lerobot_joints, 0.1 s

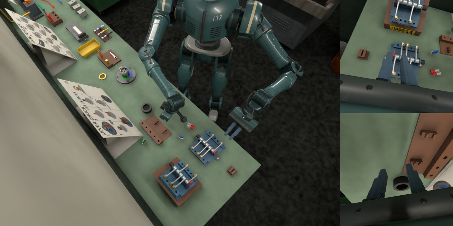R joints 81 2 -84 52 -113 108 -33, 555 -84 63, -6 -37 -93, 99 -17 0, 38. L joints 57 52 -42 95 -111 61 1, 619 254 180, 67 -38 -64, -50 -87 0, 16. Torso joints 434. Base. Camera 977 166 1062, -39 -20 -90, -32 94 -7
{"right_j1.pos": 81.1, "right_j2.pos": 2.1, "right_j3.pos": -83.5, "right_j4.pos": 52.0, "right_j5.pos": -112.7, "right_j6.pos": 108.0, "right_j7.pos": -32.7, "right_grip.pos": 34, "left_j1.pos": 57.0, "left_j2.pos": 51.5, "left_j3.pos": -42.2, "left_j4.pos": 94.7, "left_j5.pos": -110.6, "left_j6.pos": 61.1, "left_j7.pos": 1.3, "left_grip.pos": 14, "t1.pos": 434.2, "forward.pos": 0.0, "left.pos": 0.0, "turn_left.pos": 0.0}

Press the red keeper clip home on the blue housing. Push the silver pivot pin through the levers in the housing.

{"right_j1.pos": 81.1, "right_j2.pos": 2.0, "right_j3.pos": -83.5, "right_j4.pos": 51.8, "right_j5.pos": -112.8, "right_j6.pos": 108.1, "right_j7.pos": -32.7, "right_grip.pos": 34, "left_j1.pos": 56.9, "left_j2.pos": 51.6, "left_j3.pos": -42.1, "left_j4.pos": 94.6, "left_j5.pos": -110.5, "left_j6.pos": 61.0, "left_j7.pos": 1.1, "left_grip.pos": 14, "t1.pos": 434.2, "forward.pos": 1.1, "left.pos": 14.9, "turn_left.pos": 0.0}
